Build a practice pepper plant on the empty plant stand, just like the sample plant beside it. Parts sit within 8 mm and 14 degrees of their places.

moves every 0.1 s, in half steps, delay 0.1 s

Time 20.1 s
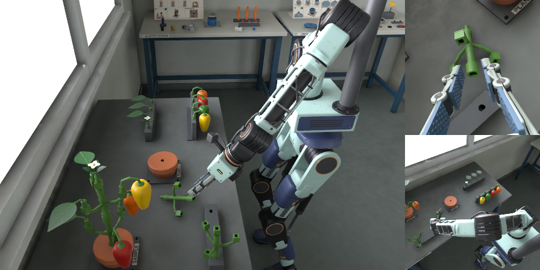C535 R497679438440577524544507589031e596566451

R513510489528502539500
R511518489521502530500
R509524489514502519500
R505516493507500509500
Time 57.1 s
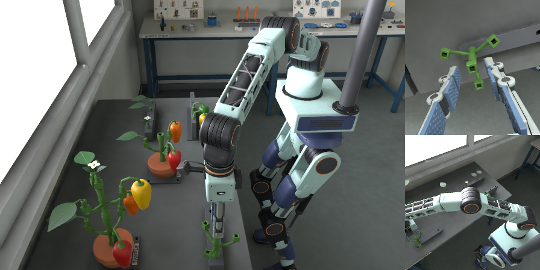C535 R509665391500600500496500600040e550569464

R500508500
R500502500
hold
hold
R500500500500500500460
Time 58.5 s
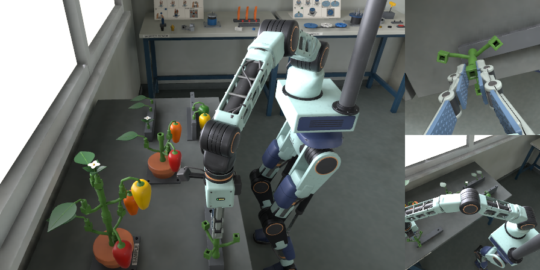C535 R509667391500600500496500600015e550569464

R498442504
R495428511
R487428530
R474434555
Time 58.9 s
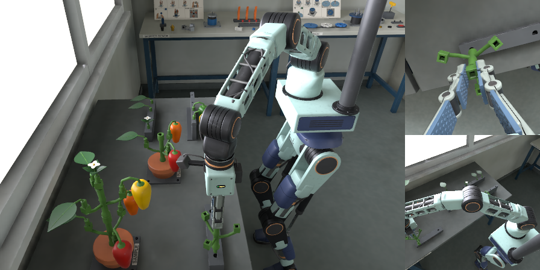C535 R508654392500600499496501600015e551562468

R462444576
R459448585
R459452587
R459454587
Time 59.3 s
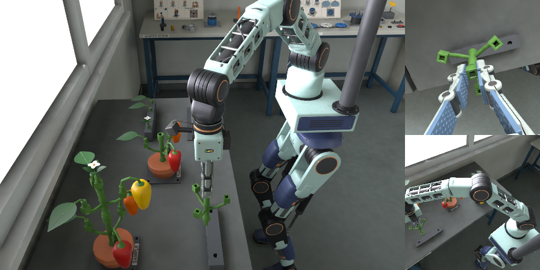C535 R501642409500600499496501600015e550549480

R459454587
R457454589
R457456589
R457458589
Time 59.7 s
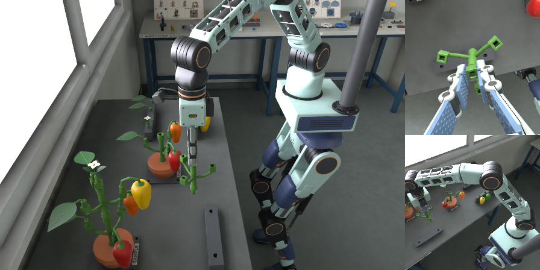C535 R492632428500600499496501600015e550540492

R457458589
R457458589
R457460589
R457460589
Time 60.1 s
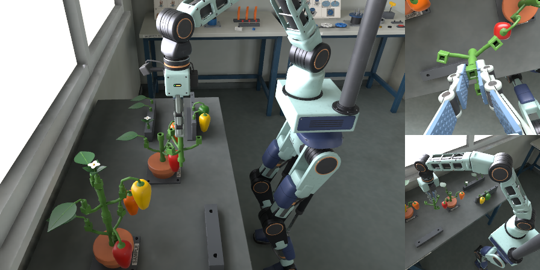C535 R483623448500600499496501600015e550535502

R457460589
R455462591
R455462591
R455466591
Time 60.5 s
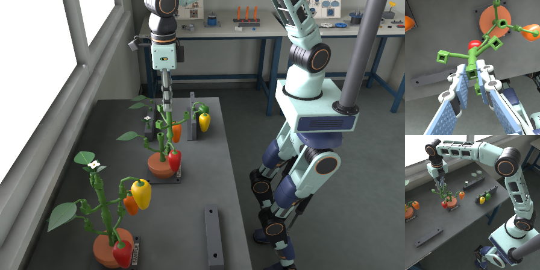C535 R474615465500600499496501600015e550533509

R460472581
R469482564
R480492540
R494498517
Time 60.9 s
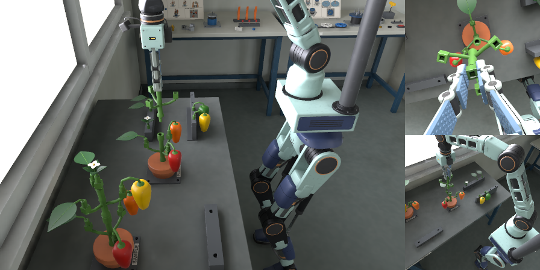C535 R466609483500600499496501600015e547533515

hold
hold
hold
R498524500
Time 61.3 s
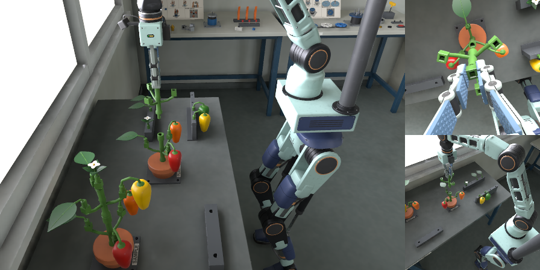C535 R465609484500600500496500600015e547533515

R498548500
R498566498
R500568498
R500552500
